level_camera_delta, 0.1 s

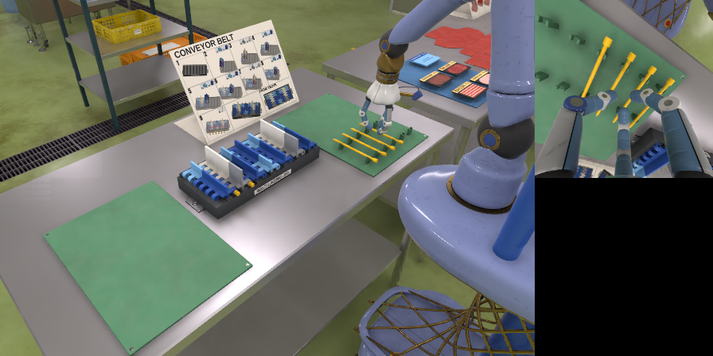R 325 646 1055, -1 100 -1, -72 -1 -70, 22, tips 0 -20 146, 16 9 146, -17 9 146. Base. Camera 725, 0 62 78, 100 0 0

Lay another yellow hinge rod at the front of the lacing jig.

R525508524501500499501t500500500i500500500m500500500 B500500500
